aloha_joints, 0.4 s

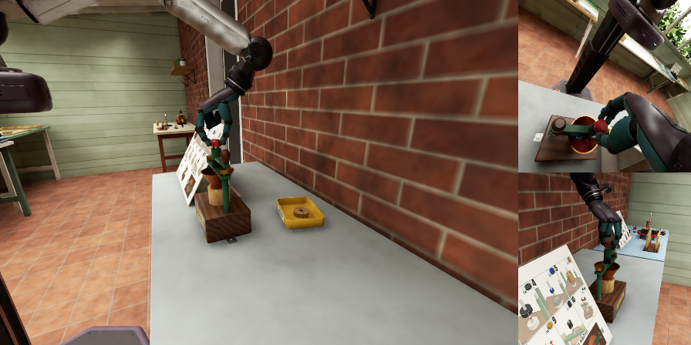R joints 21 67 -29 65 26 92 171, 442 -282 244, 0 0 -100, -74 68 0, 20, tips 13 28 124, 23 64 126, 6 63 125, -10 43 56, -22 42 51. Torso joints 917. Base. Camera 97 -793 348, 67 68 -31, 71 -71 -2
[0.366, 1.171, -0.510, 1.130, 0.461, 1.614, 2.992, 0.21, 0.013, 0.028, 0.124, 0.023, 0.064, 0.126, 0.006, 0.063, 0.125, -0.010, 0.043, 0.056, -0.022, 0.042, 0.051, 0.917, 0.000, 0.000, 0.000]

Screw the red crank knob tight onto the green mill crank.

[0.253, 1.302, -0.893, 1.140, 0.904, 1.757, 3.015, 0.24, 0.013, 0.026, 0.124, 0.024, 0.067, 0.126, 0.006, 0.066, 0.125, -0.010, 0.043, 0.056, -0.022, 0.042, 0.051, 0.917, 0.000, 0.000, 0.000]
